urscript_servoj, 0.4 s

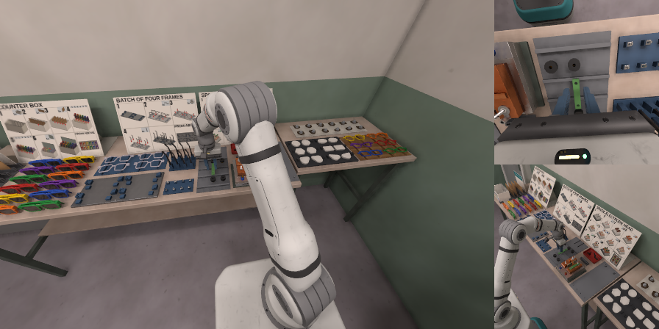R joints -22 33 95 0 53 23, 584 211 52, 0 0 -100, 2 100 0, 26. Torso joints 405. Base. Camera 4 136 616, 70 -12 -70, -17 -99 0
servoj([-0.3821, 0.5677, 1.6499, 0.0004, 0.9271, 0.3997])
rq_move(195)
set_torso([0.405])
set_base([0.000, 0.000, 0.0000])

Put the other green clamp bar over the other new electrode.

servoj([-0.3820, 0.5881, 1.6614, 0.0004, 0.8949, 0.3995])
